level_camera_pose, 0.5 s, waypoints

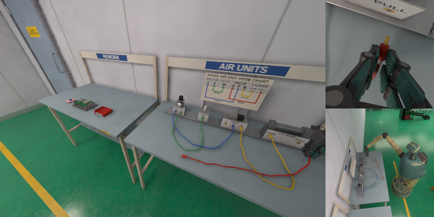R 821 539 379, 3 100 7, 90 0 -45, 14. Base. Camera 600, 0 54 84, 100 0 0
R705635345503600507590500455014 B500500500

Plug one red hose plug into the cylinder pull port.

R705635346503600507590500455000
